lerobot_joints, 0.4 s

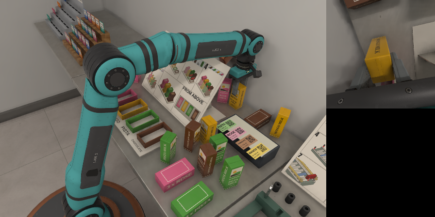R joints 2 14 85 0 77 -93, 815 -30 97, 5 0 -100, -100 -1 -5, 38. Base. Camera 80 -555 694, 42 64 -64, 84 -54 0
{"j1.pos": 2.3, "j2.pos": 14.4, "j3.pos": 85.0, "j4.pos": 0.3, "j5.pos": 77.4, "j6.pos": -92.8, "grip.pos": 34, "forward.pos": 0.0, "left.pos": 0.0, "turn_left.pos": 0.0}

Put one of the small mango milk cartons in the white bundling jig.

{"j1.pos": 2.3, "j2.pos": 14.1, "j3.pos": 83.5, "j4.pos": 0.3, "j5.pos": 79.2, "j6.pos": -92.8, "grip.pos": 31, "forward.pos": 0.1, "left.pos": -0.1, "turn_left.pos": 0.0}
